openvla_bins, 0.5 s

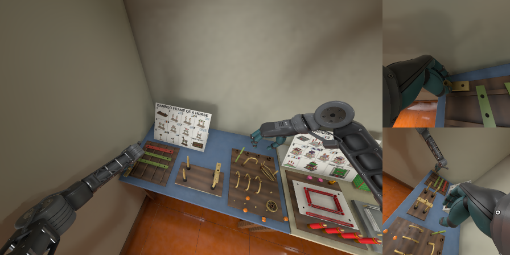R 286 74 511, 1 65 76, -94 -25 22, 36, tips 15 21 124, 24 73 126, 7 72 126, -10 40 66. L -403 256 829, 0 64 77, 99 -10 8, 11, tips 15 -33 124, 24 -58 126, 6 -60 125, -10 -41 60. Base. Camera 856, 0 -65 -76

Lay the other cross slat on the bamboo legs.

128 128 128 128 128 128 95 128 128 128 128 128 128 128 128 128 128 128 128 176 101 111 129 193 205 0 127 127 127 128 128 128 128 129 127 128 128 127 128 128 128
